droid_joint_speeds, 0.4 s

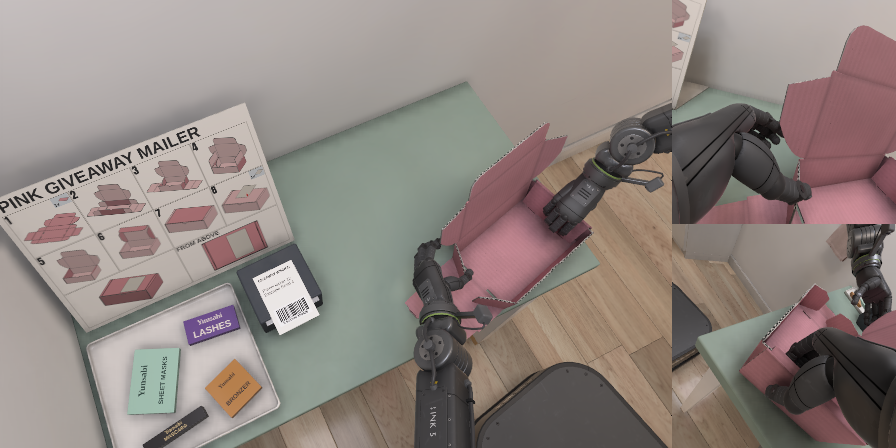R joints 93 34 -133 93 -41 30 101, 456 -102 813, 0 -4 -100, -15 99 -4, 14, tips 16 26 104, 19 53 105, 3 52 104, -10 51 101, -23 50 92. L joints 33 60 -64 105 7 -4 117, 517 148 876, 16 -85 -50, -99 -12 -10, 59, tips 13 -4 105, 17 -76 105, 4 -75 105, -10 -75 102, -23 -76 91. Torso joints 727. Base. Camera 372 501 1738, 34 -24 -91, -58 -81 0

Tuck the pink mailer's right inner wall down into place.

[0.00, 0.00, 0.00, 0.00, 0.00, 0.00, 0.00, 1.00, -0.004, 0.000, 0.000, 0.001, 0.005, 0.004, -0.001, 0.001, 0.003, 0.000, 0.000, 0.000, 0.000, 0.000, 0.000, 0.12, 0.27, -0.09, 0.07, 0.12, 0.16, 0.04, 0.28, 0.000, 0.000, 0.000, 0.000, -0.002, -0.002, 0.000, 0.000, 0.000, 0.000, 0.000, 0.000, 0.000, 0.000, 0.000, 0.000, 0.000, 0.000, 0.000]
